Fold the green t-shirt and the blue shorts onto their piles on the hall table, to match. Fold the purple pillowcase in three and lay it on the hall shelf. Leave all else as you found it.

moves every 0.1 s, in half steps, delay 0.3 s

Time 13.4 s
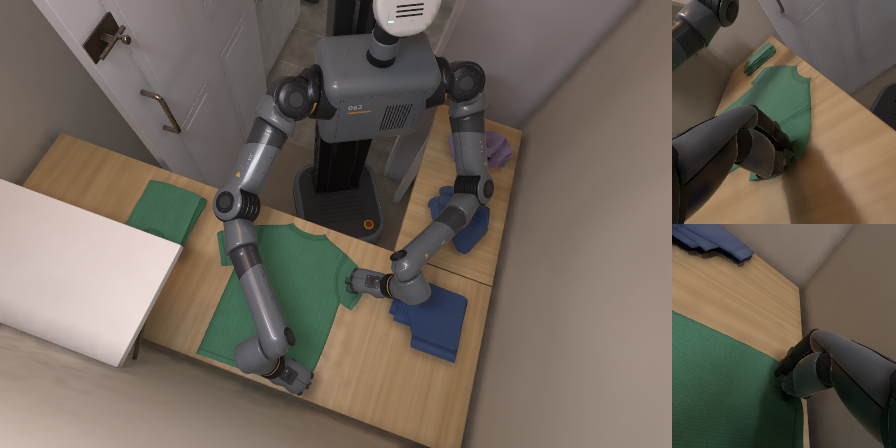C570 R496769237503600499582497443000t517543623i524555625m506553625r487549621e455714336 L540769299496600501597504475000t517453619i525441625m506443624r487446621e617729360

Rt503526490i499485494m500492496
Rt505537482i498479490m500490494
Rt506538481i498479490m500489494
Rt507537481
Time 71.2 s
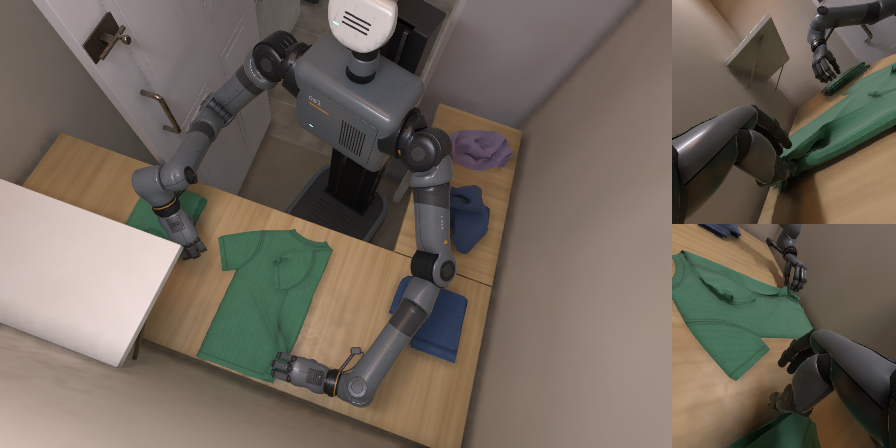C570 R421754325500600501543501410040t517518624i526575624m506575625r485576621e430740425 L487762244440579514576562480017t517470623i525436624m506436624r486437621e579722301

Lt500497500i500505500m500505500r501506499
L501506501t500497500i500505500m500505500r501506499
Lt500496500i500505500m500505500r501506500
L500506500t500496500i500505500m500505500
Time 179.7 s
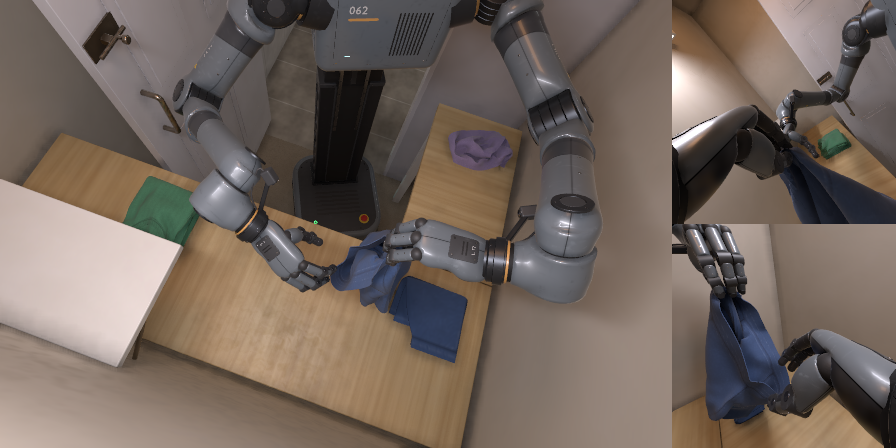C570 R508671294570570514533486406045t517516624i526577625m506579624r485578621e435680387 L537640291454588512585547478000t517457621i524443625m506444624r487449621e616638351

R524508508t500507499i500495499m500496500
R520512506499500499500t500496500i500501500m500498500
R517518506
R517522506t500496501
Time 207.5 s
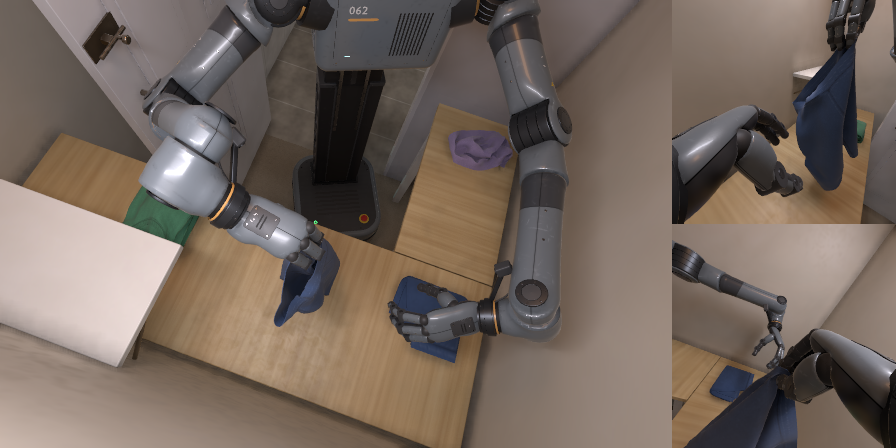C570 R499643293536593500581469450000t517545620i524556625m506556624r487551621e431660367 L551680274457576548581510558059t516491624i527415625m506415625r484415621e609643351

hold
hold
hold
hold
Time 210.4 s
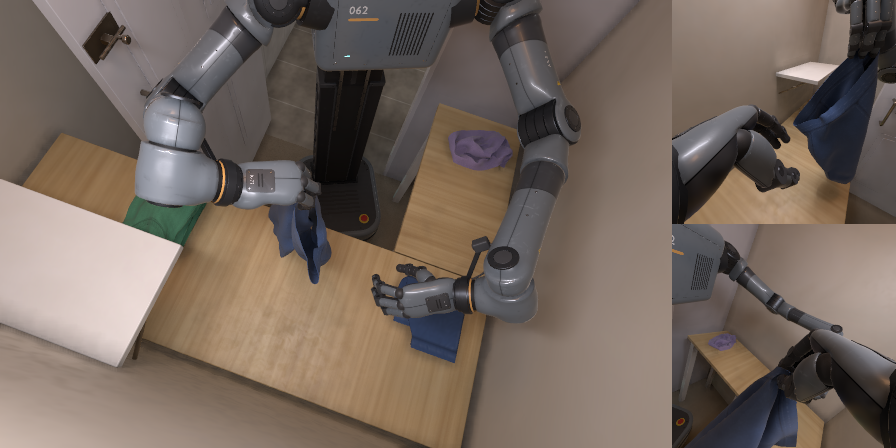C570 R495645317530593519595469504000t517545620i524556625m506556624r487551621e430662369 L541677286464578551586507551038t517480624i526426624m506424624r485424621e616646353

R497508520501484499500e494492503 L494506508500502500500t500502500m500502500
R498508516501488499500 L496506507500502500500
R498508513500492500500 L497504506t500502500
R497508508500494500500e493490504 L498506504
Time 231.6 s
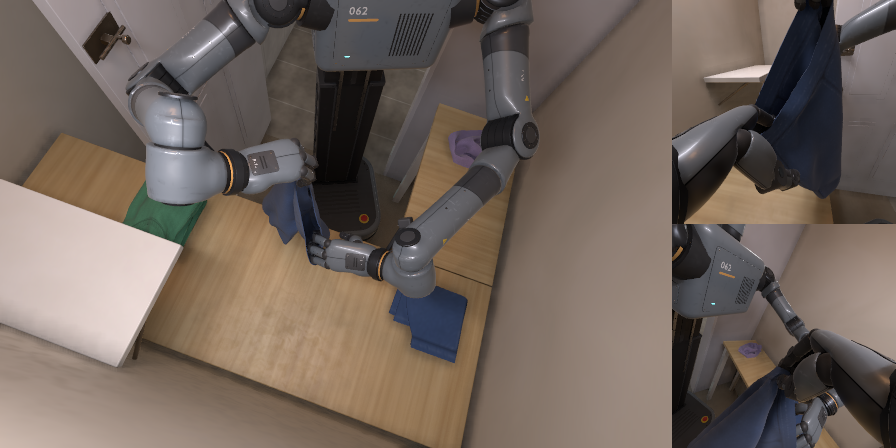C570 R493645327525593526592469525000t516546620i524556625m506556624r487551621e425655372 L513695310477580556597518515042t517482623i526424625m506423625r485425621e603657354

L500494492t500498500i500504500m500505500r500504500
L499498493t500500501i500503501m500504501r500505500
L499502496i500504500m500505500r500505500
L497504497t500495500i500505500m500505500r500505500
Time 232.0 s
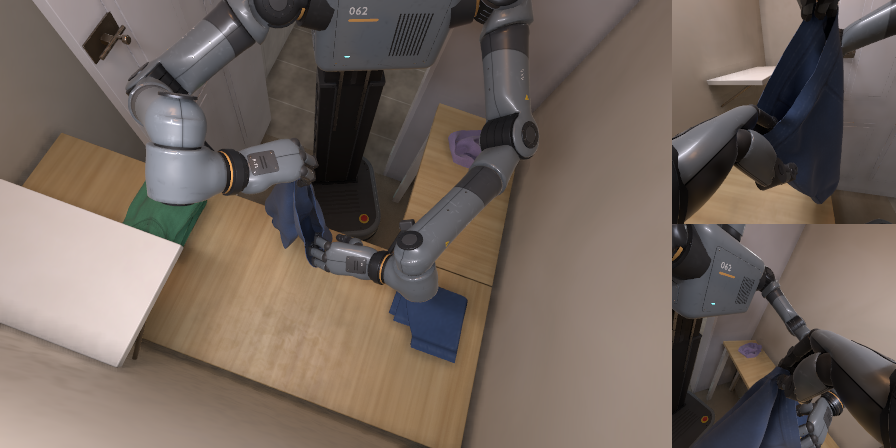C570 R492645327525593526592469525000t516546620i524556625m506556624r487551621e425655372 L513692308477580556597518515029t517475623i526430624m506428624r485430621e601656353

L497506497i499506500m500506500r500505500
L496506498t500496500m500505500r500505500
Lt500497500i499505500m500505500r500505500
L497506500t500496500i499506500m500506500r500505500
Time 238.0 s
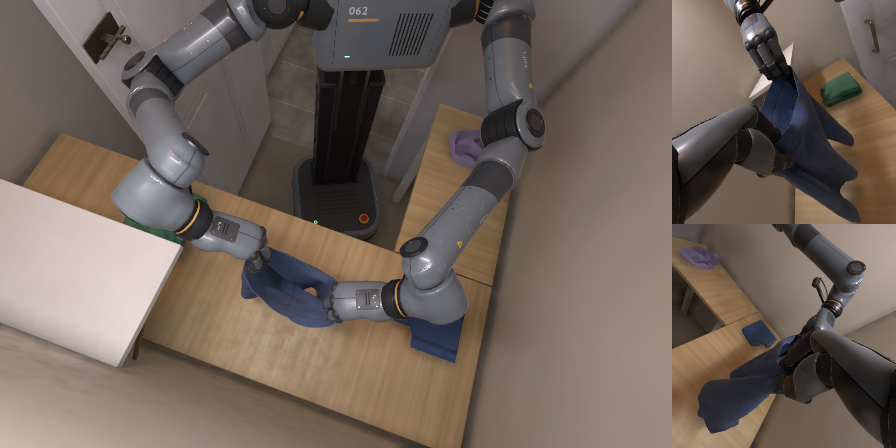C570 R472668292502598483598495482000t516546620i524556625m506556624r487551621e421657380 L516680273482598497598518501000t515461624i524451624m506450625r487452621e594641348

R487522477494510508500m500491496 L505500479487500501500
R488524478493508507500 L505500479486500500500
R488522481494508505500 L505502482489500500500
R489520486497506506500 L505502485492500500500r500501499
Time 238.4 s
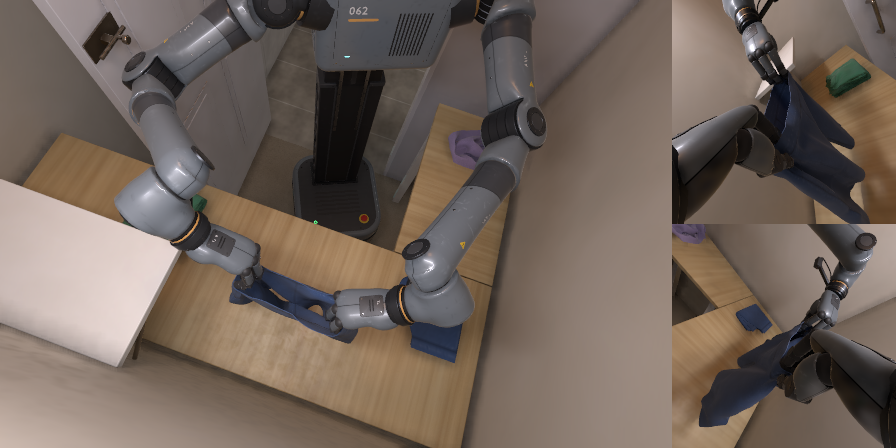C570 R468673286493597477596501474000t516546620i524556625m506556624r487551621e421657379 L517678266482597484598518498000t515461624i524451624m506450625r487452621e594639347

R490516487497506506500 L505502487492500500500
R492514488496504504500 L506504489493500501500
R493512493497502503500
R494510497500502503500 L506508495497498500500
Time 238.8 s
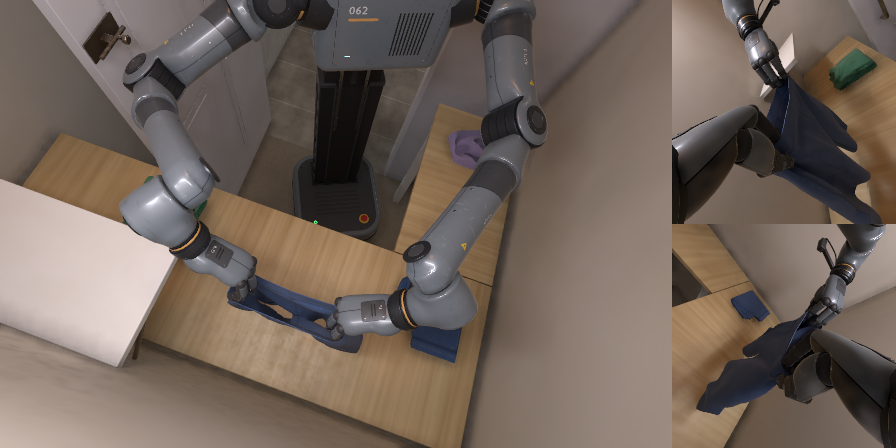C570 R465676281488596475595504469000t516546620i524557625m506556624r487553622e422657378 L518677262482595476598518496000t515461624i524451625m506450625r487451622e593639347

hold
hold
hold
hold
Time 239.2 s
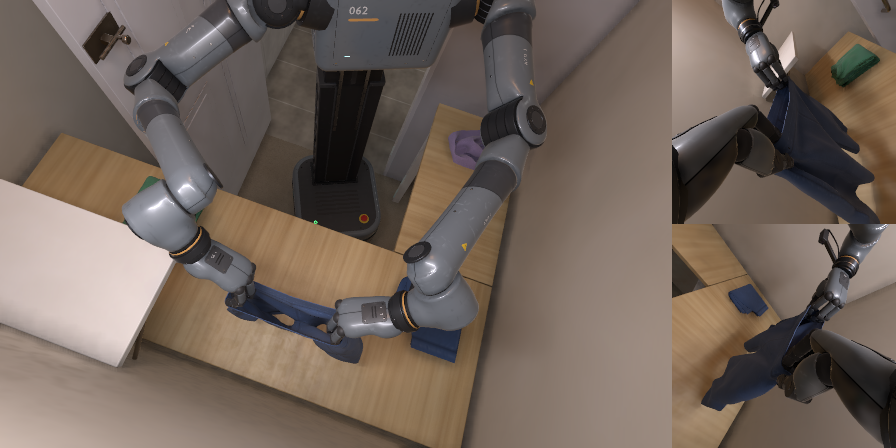C570 R465676279486595474594505467000t516546620i524557625m506556624r487553622e422657378 L517676261481595473598518496000t515461624i524451625m506450625r487450622e593639347

hold
hold
hold
hold
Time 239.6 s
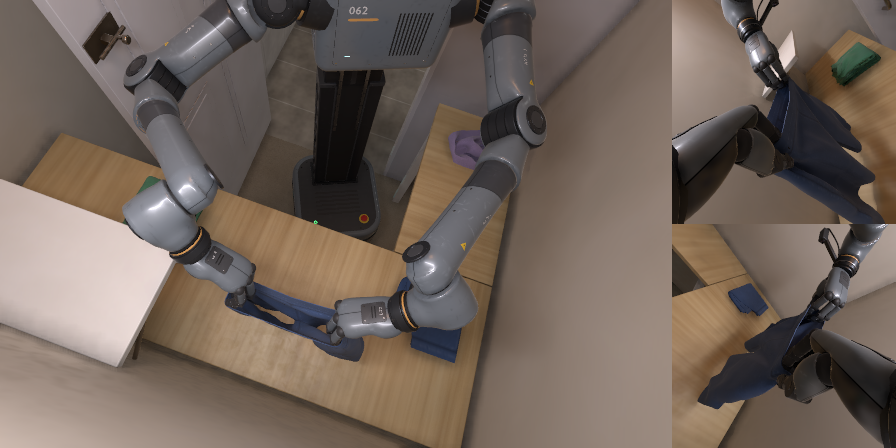C570 R465676279486595473594505467000t516546620i524557625m506556624r487554622e422657378 L517676261482594473598518496000t515461624i524451625m506450625r487450622e593639347

hold
hold
hold
hold
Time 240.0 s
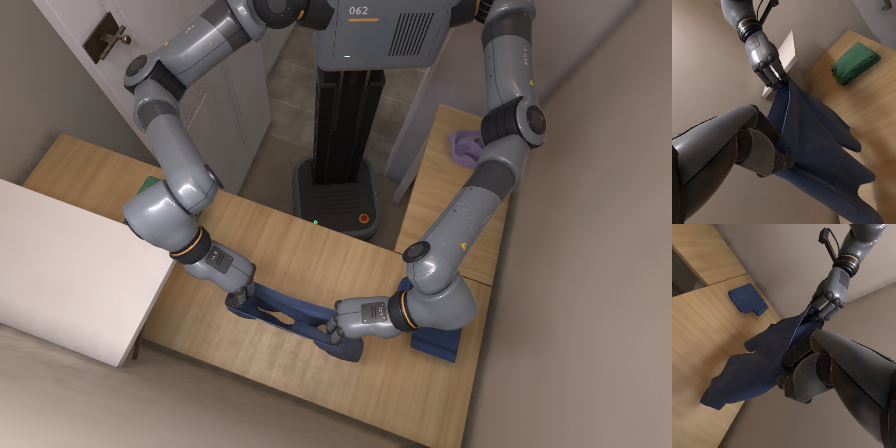C570 R465676279486595473594505467000t516546620i524557625m506556624r487554622e422657378 L517676261482594473598518496000t515461624i524451625m506450625r487450622e593639347

hold
hold
hold
hold
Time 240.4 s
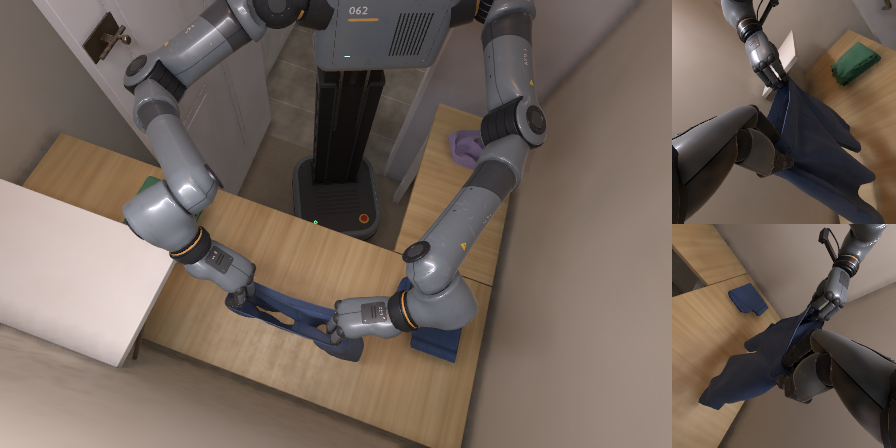C570 R465676279486595473594505467000t516546620i524557625m506556624r487554622e422657378 L517676261482594473598518496000t515461624i524451625m506450625r487450622e593639347

hold
hold
hold
hold
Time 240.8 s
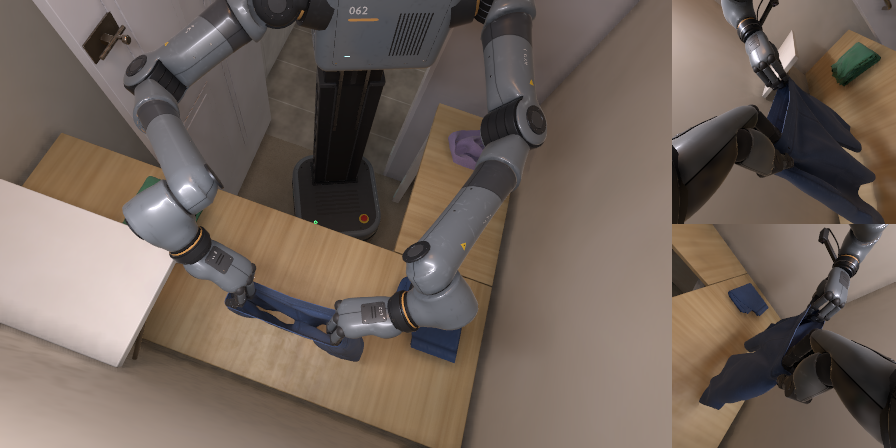C570 R465676279486595473594505467000t516546620i524557625m506556624r487554622e422657378 L517676261482594473598518496000t515461624i524451625m506450625r487450622e593639347

hold
hold
hold
hold
hold
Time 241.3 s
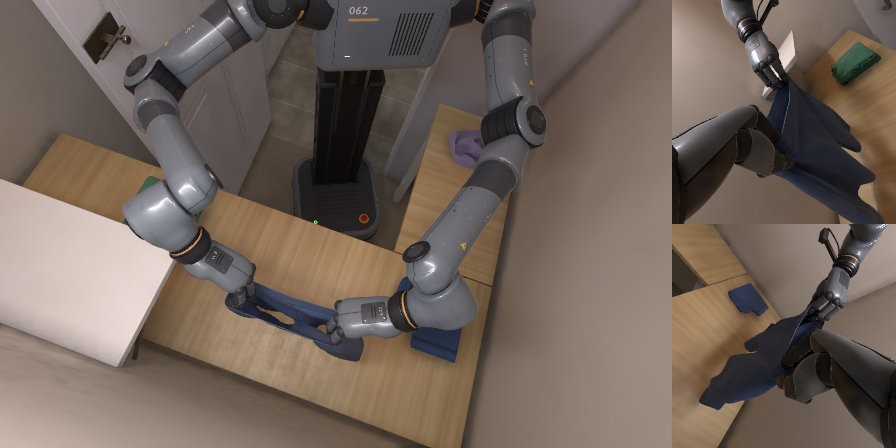C570 R465676279486595473594505467000t516546620i524557625m506556624r487554622e422657378 L517676261482594473598518496000t515461624i524451625m506450625r487450622e593639347

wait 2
B504500500
B515500500
B528500500
B538500500
B540500501
Lm500511495 B534500501
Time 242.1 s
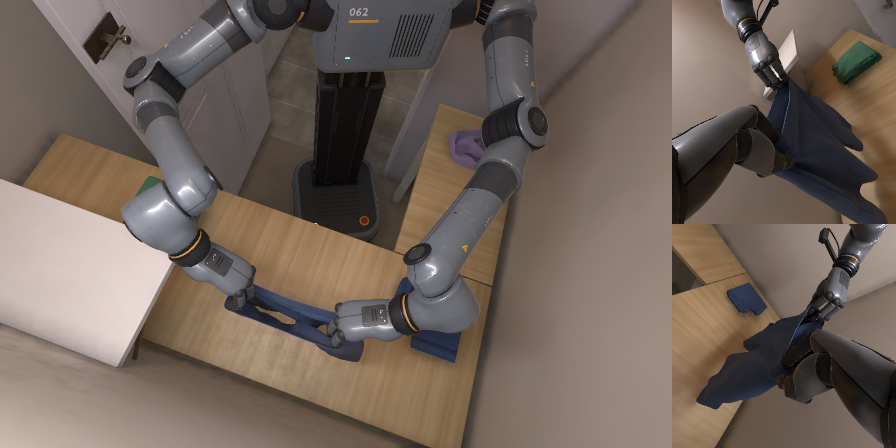C570 R465675277486595473594505467000t516546620i524557625m506556624r487554622e422657375 L518675258482594472598518496000t515461624i524451625m506450625r487450622e593639344

Rr501493497 B522500500
hold
hold
Lr500506497
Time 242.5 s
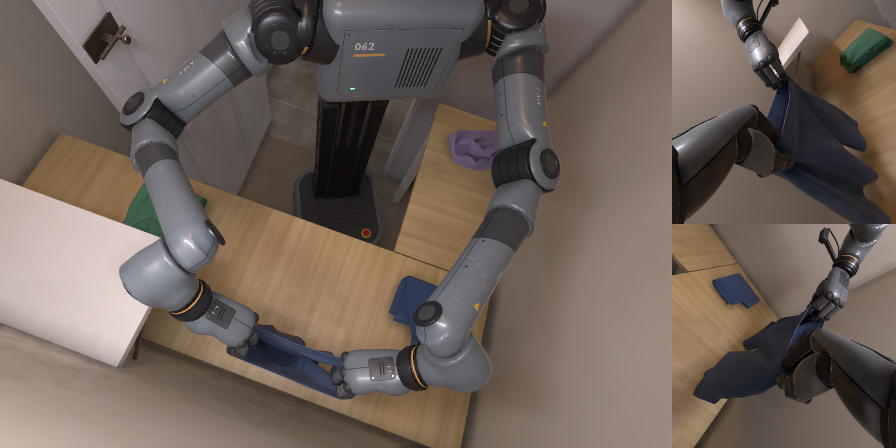C570 R467678257486596474594505467000t516546620i524557625m506557624r487554622e424657359 L520678238482595474598518496000t515461624i524451625m506450625r487450622e595639329

hold
hold
Lr500504498
hold
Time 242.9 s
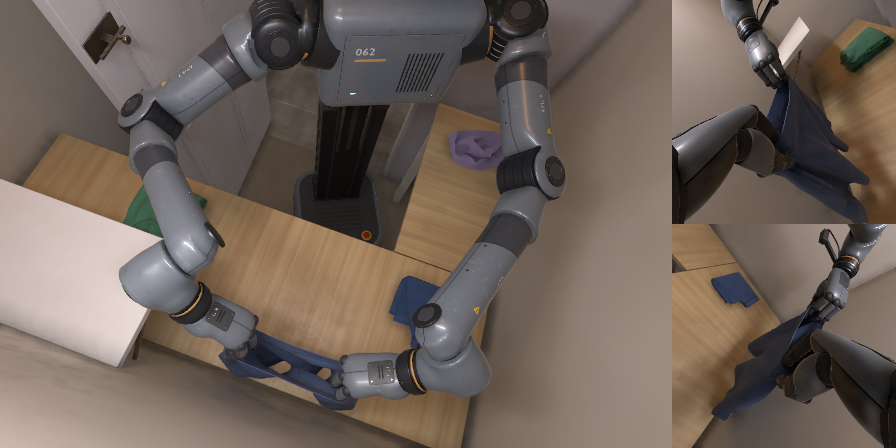C570 R467677259486595473594505467000t516546620i524557625m506556624r487551621e423657359 L520677240482594473598518496000t515461624i524451625m506450625r487451621e598640326

hold
hold
hold
R501494513 L500494511
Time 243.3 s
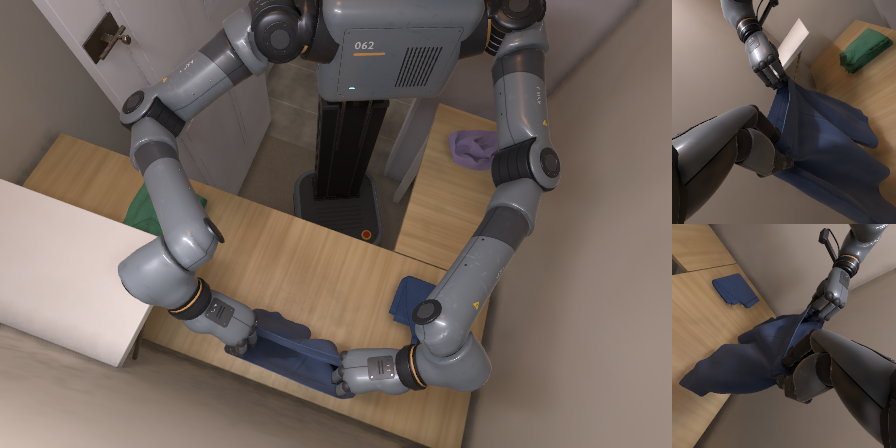C570 R467677258486595474594505467000t516546620i524557625m506556624r487551621e424657357 L520677239481595473598518496000t515461624i524451625m506450625r487452621e595639326

R500500503500500500500
L503510494500500500500
hold
hold
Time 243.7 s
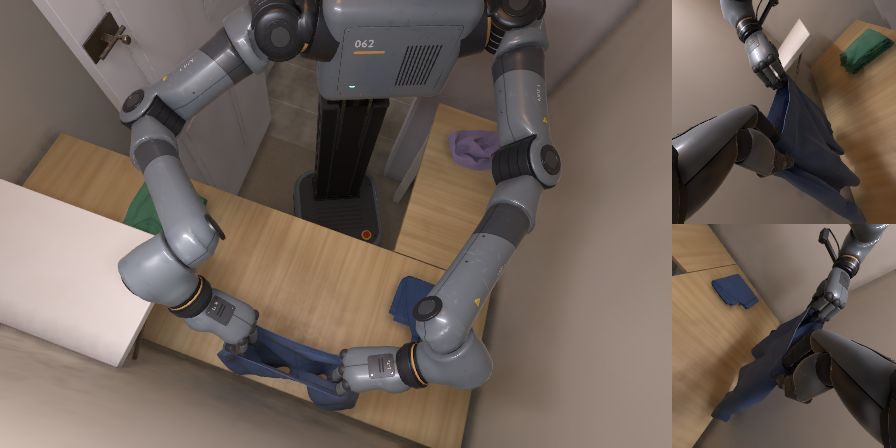C570 R467675259486595473594505467000t516546620i524557625m506556624r487550620e424657357 L519675241482594473598518496000t515461624i524451625m506450625r487452620e595638326

hold
hold
hold
hold
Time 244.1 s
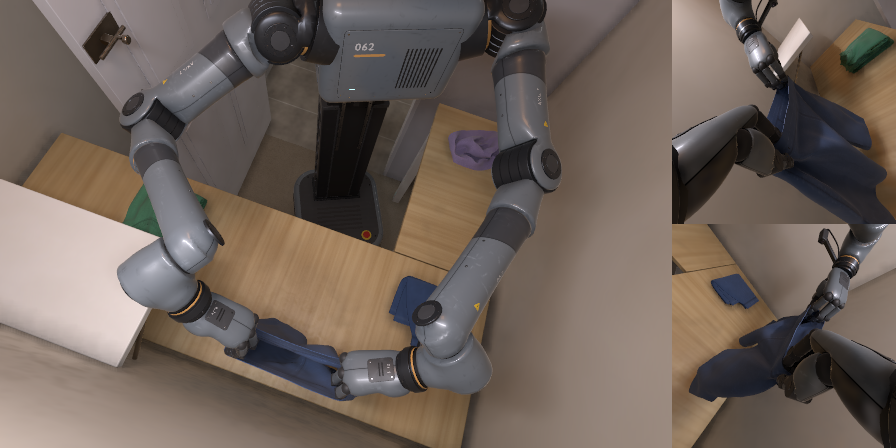C570 R467676258486595474594505467000t516546620i524557625m506556624r487550620e424657357 L519676240482594473598518496000t515461624i524451625m506450625r487452620e595639326

hold
hold
hold
hold
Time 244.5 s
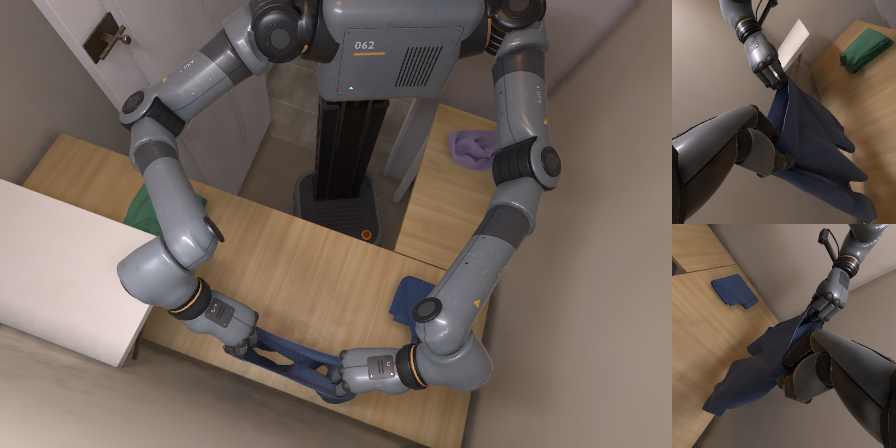C570 R467676258486595473594505467000t516546620i524557625m506556624r487550620e424657357 L519676240482594473598518496000t515461624i524451625m506450625r487452620e595639326

hold
hold
hold
hold
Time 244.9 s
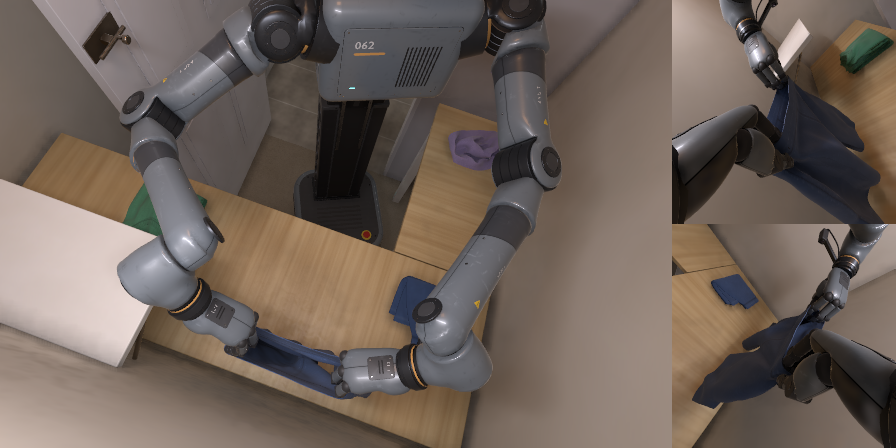C570 R467675259486595473594505467000t516546620i524557625m506556624r487550620e424657357 L519676240482594473598518496000t515461624i524451625m506450625r487452620e595639326

R499508501
R498516504499500501500 L504518502
R501528507496500501500 L504530504499498501500
R503544509496500501500 L503546509494498503500
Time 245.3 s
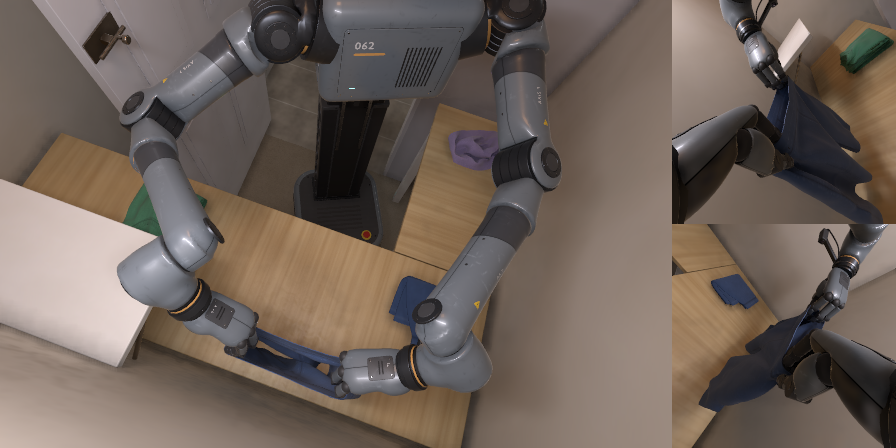C570 R467676258486595473594505467000t516546620i524557625m506556624r487550620e424657357 L519676240482594473598518496000t515461624i524451625m506450625r487452620e595639326

R502554511494500503500 L503556509494500503500
R502558511493500504500r500498499 L505562511494500503500
R504560513494500503500 L505560514493498504500
R505558517493500501500 L507558516493498501500
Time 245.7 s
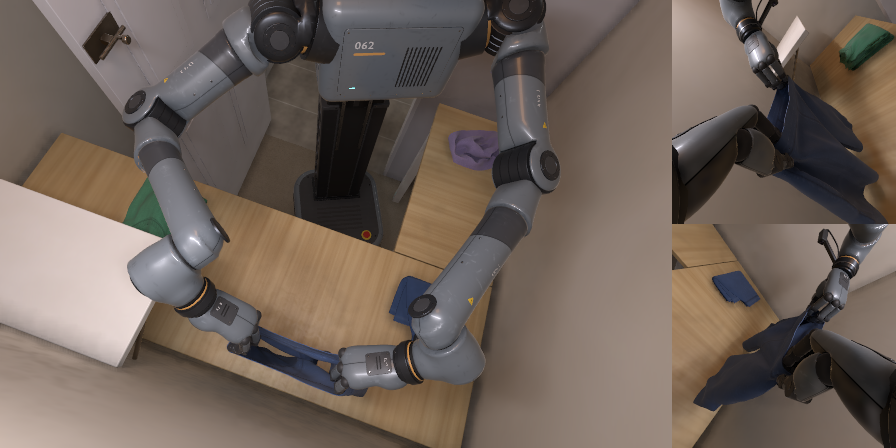C570 R468681259485594471594505467000t516546620i524557625m506556624r487549620e424659359 L519682241481593470598519496000t515461624i524451625m506450625r487453620e597642327

R506556521493500501500 L508554520494500503500
R506552527494500503500 L513552526494500503500e536530518
R509552533494500503500r500498499 L515552533496498501500e543528520
R513552540494500503500 L516552540496498501500
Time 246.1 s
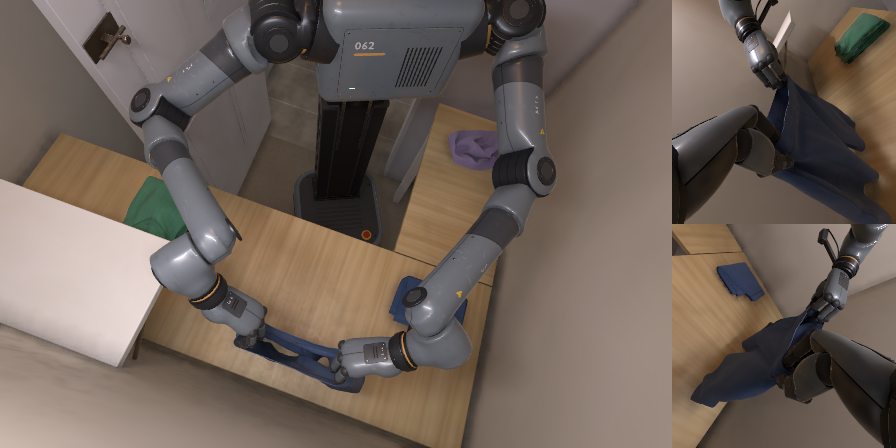C570 R469693262484593466594504467000t516546620i524557625m506556624r487549620e424663365 L520693244480592465598520495000t515461624i524451625m506450625r487453620e602650330

R514554544496500501500 L518554546494500503500
R517552550496500501500r500497499 L518552549494500503500
R520552553496500501500 L518552551496500501500
R520552556494500503500 L520552553496500501500
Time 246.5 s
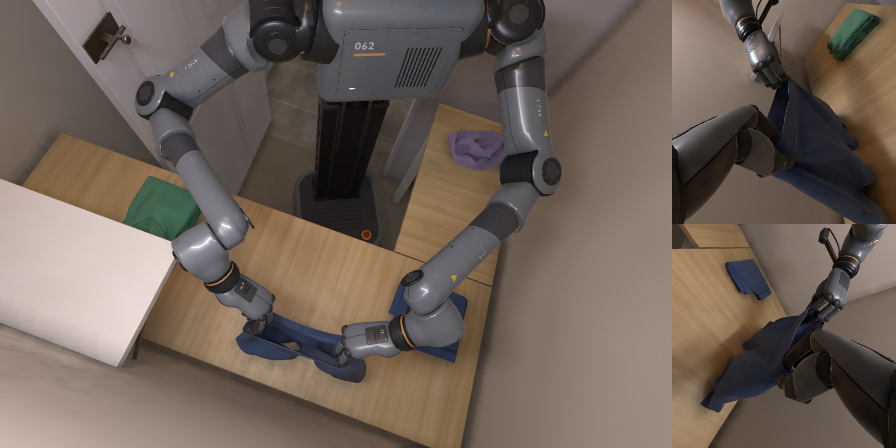C570 R471704270482591461594504467000t516546620i524557625m506556624r487549620e423668376 L523704253478589461598521494000t515461624i524451625m506450625r487453620e613659336

R520552556494500503500r500499499 L520554553496498504500
R518550554496500501500 L520554553496498504500
R520550553496500501500 L520552553496500501500
R520550553494500503500r500497499 L520550553496500501500
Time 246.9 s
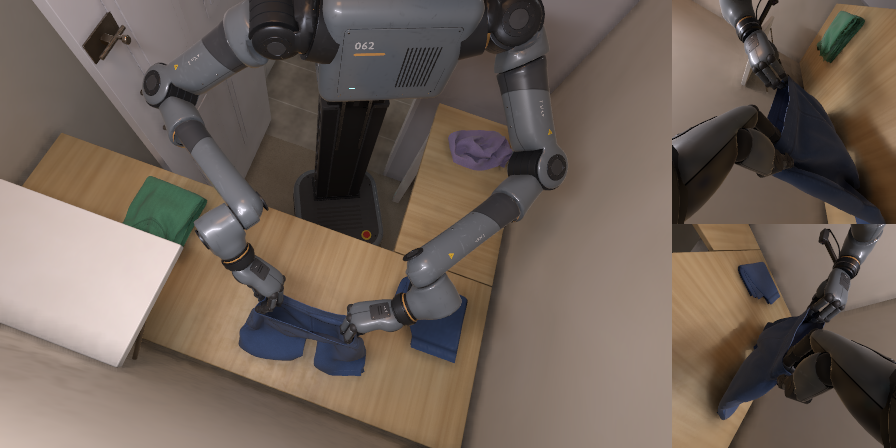C570 R475712280481589458594505467000t516546620i524557625m506556624r487549620e423671385 L527712262477588458597522494000t515461624i524451625m506450625r487453620e620665342

R518550551494500503500 L518550551494500503500
R517550550494500503500 L517550550494500503500
R517548547494500503500r500498499 L516548549494500503500
R516548546494498503500r500499500e527514555 L516550546493498501500
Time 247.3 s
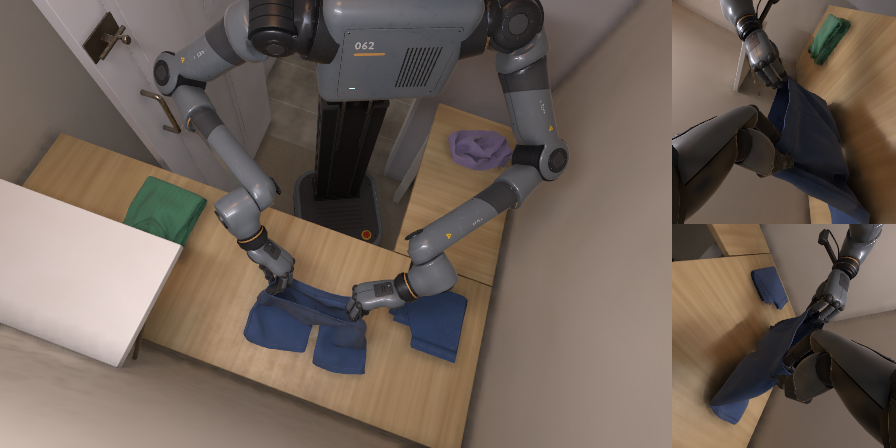C570 R480723293480587454594505467000t516546620i524557625m506556624r487549620e427675400 L531723275476585454597524493000t515461624i524451624m506450625r487454620e629673354

R514550547493498501500 L517550544493498501500
R514554550493500501500 L518552549494500503500
R514554550493500501500r500500499 L520552550493500504500
R515556551492500500500 L518554551491500503500
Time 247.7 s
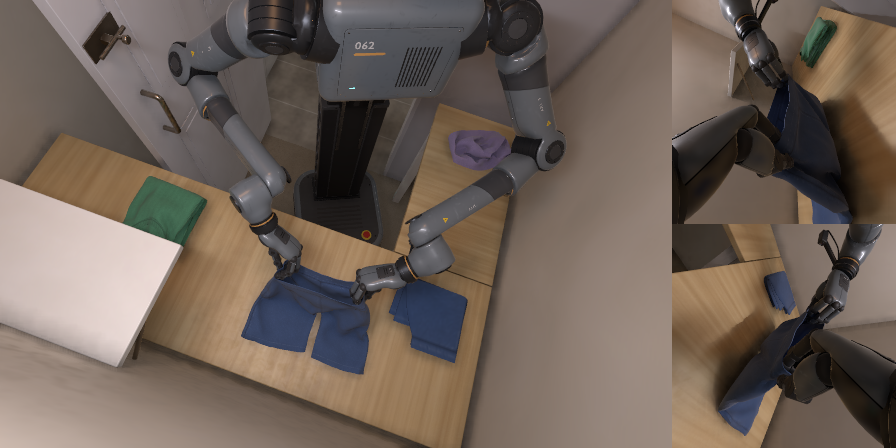C570 R483730302479584451594505467000t516546620i524557625m506556624r487549620e431677409 L534731284475583450597525493000t515461624i524451624m506450625r487454620e632677362

R514556553490500501500r500499499 L518556551491498503500
R514554553490500501500r500497499 L517554550491498503500
R515554551489500500500 L518552549491500503500
R517552550489500500500 L517550547490500504500
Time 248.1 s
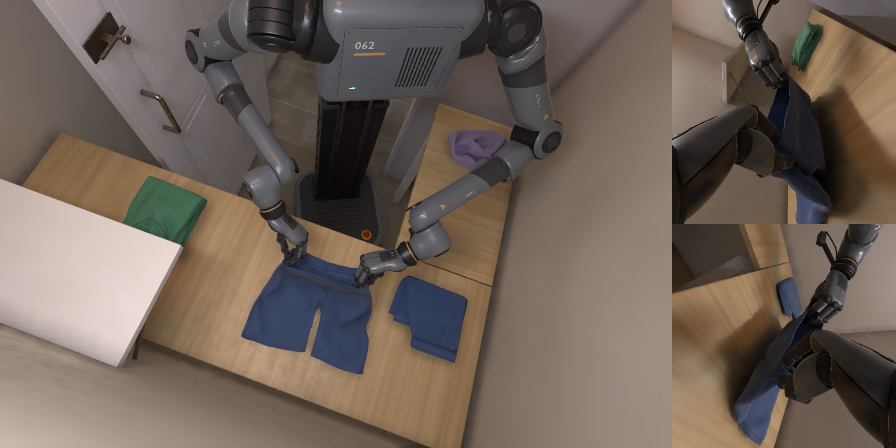C570 R487741313479581445594503467000t516546620i524557625m506556624r487550620e438678422 L538741295473579445596526491000t515461624i524451625m506450625r487454620e636681373

R518552549492500500500 L517552547491498503500
R518550546492500500500 L516552546491498503500
R516546543492500500500 L516550543493500504500
R513542537492502500500 L514544539494500503500
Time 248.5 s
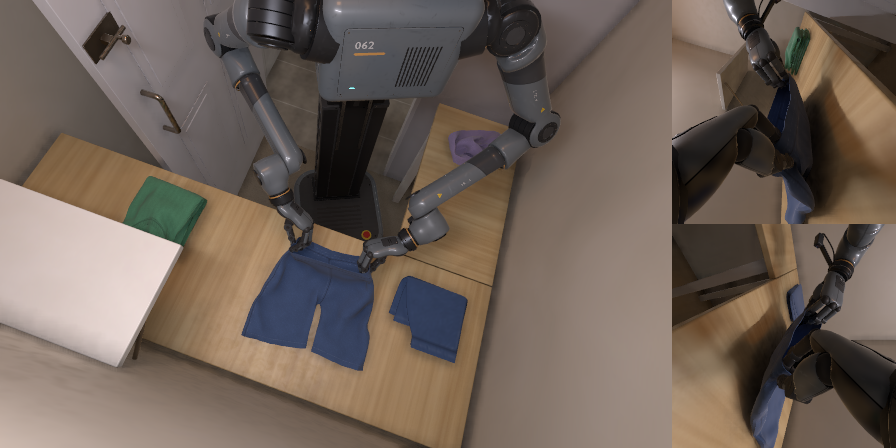C570 R491750324479576439595500467000t516546620i524557625m506556624r487549620e447678434 L542751306472575440595528490000t515461624i524451624m506450626r487454620e638684383

R512538533493502498500 L512536533494498503500
R508532529494500497500 L509532530496498501500
R504528524496500498500 L508528526496500501500
R501524516497500500500 L505522517
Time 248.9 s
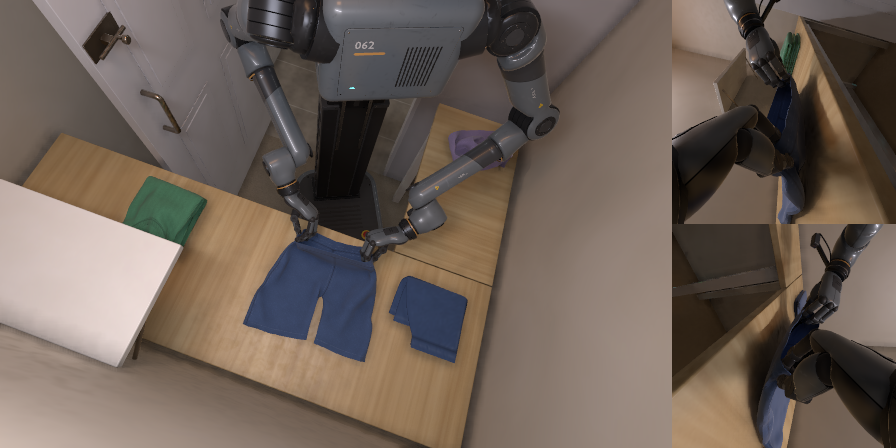C570 R494758333479572434594498467000t516546620i524557625m506556624r487549620e456677441 L545759315471571436595530489000t515461624i524451624m506450626r487454620e639684389

R500518508497500500500 L504516507
L503514503500500500500
L501510501
hold
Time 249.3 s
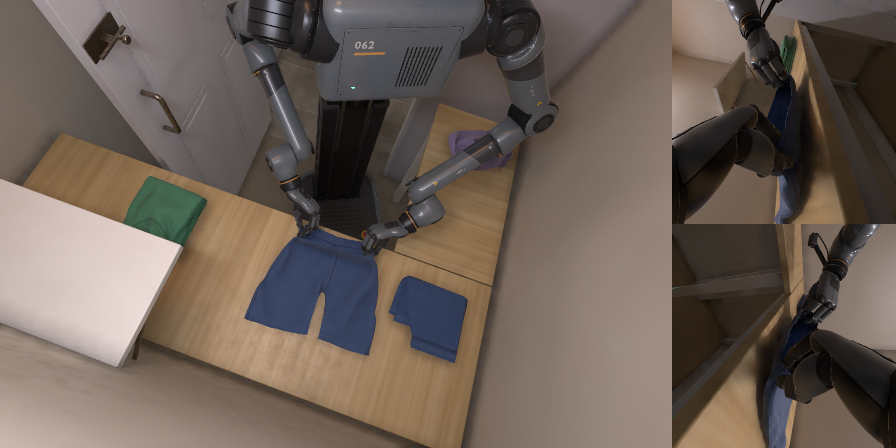C570 R495762337479570432594496467000t516546620i524557625m506556624r487549620e460677444 L546763320470569434595530489000t515461624i524451624m506450626r487454620e640685392

hold
R499510501t504521490i498481492m500492497r500499499 L503508500t505472488i499516493m500509495r500501500
R497512503t502509497i499490496m500496499r500504500 L506510500499500501500t503482493i499508496m500505496r500498500
R494514503499500501500t501492502i500501499m500503500r499508500 L507512499t502498499i501495500m500494499r499492500
R493514504496500501500t500489503i500502499m500502500r499508501 L510514496497498500500i500496500m500498499r500495501
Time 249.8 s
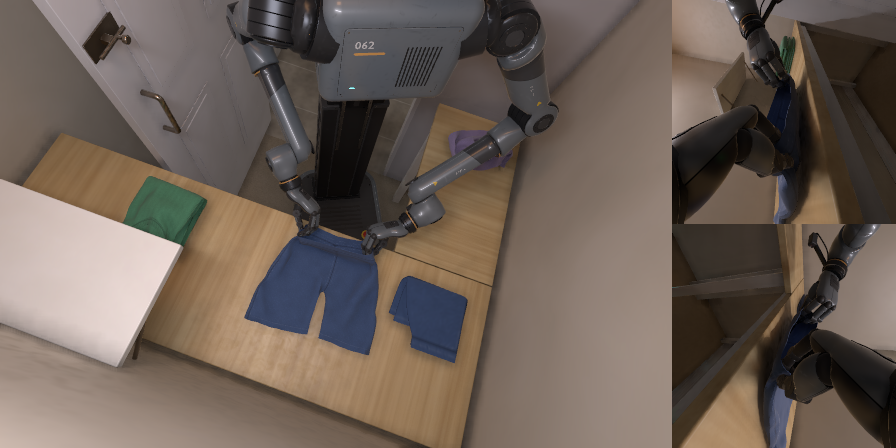C570 R495763338479570432594496467000t516546620i524557625m506556624r487549620e460676444 L546763320470569434595530489000t515461624i524451625m506450626r487453620e640685392

R491516505t500482503i501507499m500508500r499511500 L510514499496498501500t502505500i501491500m500493499r499490501
R493516507497502500500t500490502i500504500m500503500r500505500 L507514502t501504500i500496499m500496500r499494501
R496514504t500491500i501507500m500507500r499507500 L507512502499500501500t501508500i501492499m500492500r499489500
R498512504499500501500t500498500i500502500m500502500r500503500 L506510500t500503500i500498500m500498500r499494499
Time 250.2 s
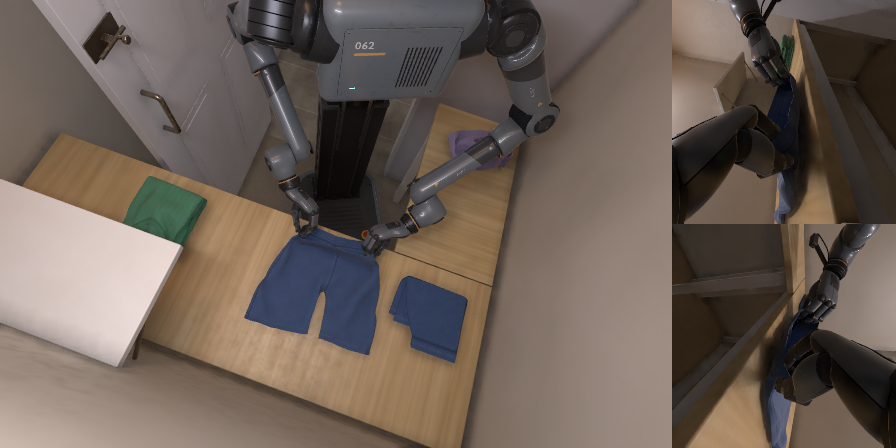C570 R494764338479569431594496467005t517538623i525559624m506559624r486558621e460676444 L548764319470567432595530489000t516460623i524445625m506446625r487447621e640685392

R501510507t500496500i500505500m500506500r500505500 L504508504t500507500i501494500m500494500r499490499
R502506511t500498500m500503500 L503506509t500503500i500497500m500497500r499494499
R505504514t500497500m500503500r500503500 L504504513t500508500i501491500m500492500r499490499
R507502519i500502500m500502500 L507500519t500503500i500495501m500497500r500496500
